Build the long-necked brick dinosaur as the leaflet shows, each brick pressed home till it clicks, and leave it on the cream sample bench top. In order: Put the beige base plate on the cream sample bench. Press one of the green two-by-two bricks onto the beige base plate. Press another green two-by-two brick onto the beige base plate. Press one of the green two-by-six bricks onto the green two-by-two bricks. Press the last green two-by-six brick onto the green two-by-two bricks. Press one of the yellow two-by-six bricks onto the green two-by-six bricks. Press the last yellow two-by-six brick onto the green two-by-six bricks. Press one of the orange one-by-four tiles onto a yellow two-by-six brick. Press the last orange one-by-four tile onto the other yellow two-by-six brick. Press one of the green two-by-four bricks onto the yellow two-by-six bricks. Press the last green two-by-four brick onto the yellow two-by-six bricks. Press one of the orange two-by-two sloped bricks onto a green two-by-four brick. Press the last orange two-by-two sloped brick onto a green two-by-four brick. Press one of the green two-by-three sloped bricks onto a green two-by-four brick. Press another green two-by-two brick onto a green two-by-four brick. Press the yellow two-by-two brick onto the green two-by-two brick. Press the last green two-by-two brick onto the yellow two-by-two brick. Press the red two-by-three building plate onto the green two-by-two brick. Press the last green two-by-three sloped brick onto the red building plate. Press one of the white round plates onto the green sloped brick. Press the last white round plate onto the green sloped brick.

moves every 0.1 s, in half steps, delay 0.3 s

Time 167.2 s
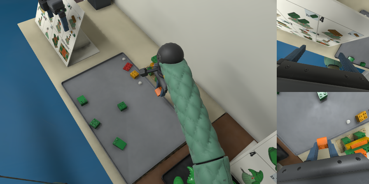C558 R534678368500600500466499594030e560643245 L420653437500600499571499430110e296610413

R502484551500540498500
R502484551500540500500
R502484553502542500500e479480559
R502486551502542500500e486462556
R504484550502540500500
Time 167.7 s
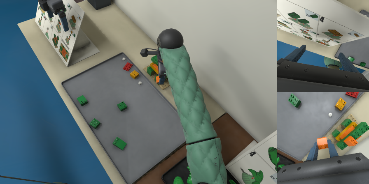C558 R534675382500600500502500600030e555643258 L420653437500600499571499430110e296610413

R504482550500540500500
R502484553500542500500
R502484551502540500500
R502486551502542500500
R502488551502540500500
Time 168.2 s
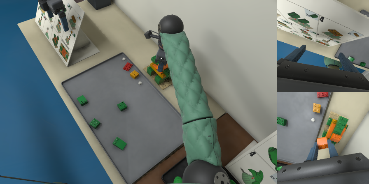C558 R535671396500600500538500592030e551637271 L420653437500600499571499430110e296610413

R502492551500542500500
R502510540500540498500
R501528528502538498500
R501540516502528500500
R501536504502516500500
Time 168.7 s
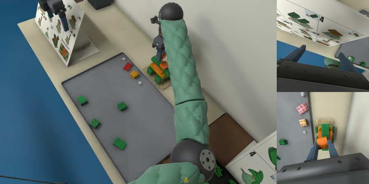C558 R535670410500600500569500572030e543634283 L420653437500600499571499430110e296610413

R500526498
R497516496500502500500
R499504496
hold
hold
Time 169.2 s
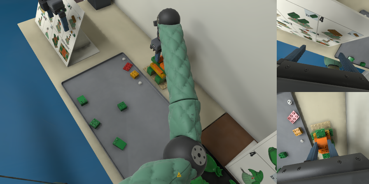C558 R535679413501600501581499559030e539638287 L420653437500600499571499430110e296610413

hold
hold
hold
R499496496
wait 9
R502494491
R506494487
R506498489500502500500
R505502493
